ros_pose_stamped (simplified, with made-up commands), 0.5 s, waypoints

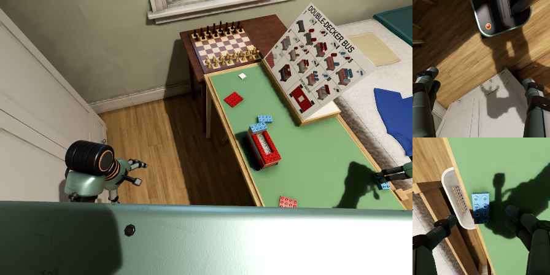R 320 -697 71, 0 0 -100, -9 100 0, 76, tips 0 -48 145, 12 46 146, -12 46 147. L 258 256 152, 0 0 -100, -93 36 0, 126, tips 0 75 145, 12 -74 147, -12 -74 147. Base. Camera 115 0 771, 46 1 -89, 2 -100 0
right_pose: {position: {x: 0.3202, y: -0.6974, z: 0.0707}, orientation: {x: -0.043, y: 0.999, z: -0.001, w: 0.000}}
right_gripper: {position: 0.0763}
right_thumb: {thumb_x: 0.0000, thumb_y: -0.0475, thumb_z: 0.1453}
right_index: {index_x: 0.0115, index_y: 0.0458, index_z: 0.1465}
right_middle: {middle_x: -0.0115, middle_y: 0.0460, middle_z: 0.1466}
left_pose: {position: {x: 0.2580, y: 0.2561, z: 0.1520}, orientation: {x: 0.565, y: -0.825, z: -0.002, w: 0.001}}
left_gripper: {position: 0.1261}
left_thumb: {thumb_x: 0.0000, thumb_y: 0.0751, thumb_z: 0.1455}
left_index: {index_x: 0.0115, index_y: -0.0740, index_z: 0.1466}
left_middle: {middle_x: -0.0115, middle_y: -0.0740, middle_z: 0.1466}
base: {forward: 0.0000, left: 0.0000, turn_left: 0.000}

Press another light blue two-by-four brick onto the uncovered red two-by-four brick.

right_pose: {position: {x: 0.3199, y: -0.6974, z: 0.0633}, orientation: {x: -0.043, y: 0.999, z: -0.001, w: 0.001}}
right_gripper: {position: 0.0620}
right_thumb: {thumb_x: 0.0000, thumb_y: -0.0423, thumb_z: 0.1452}
right_index: {index_x: 0.0115, index_y: 0.0416, index_z: 0.1465}
right_middle: {middle_x: -0.0115, middle_y: 0.0418, middle_z: 0.1466}
left_pose: {position: {x: 0.2580, y: 0.2561, z: 0.1514}, orientation: {x: 0.565, y: -0.825, z: -0.002, w: 0.001}}
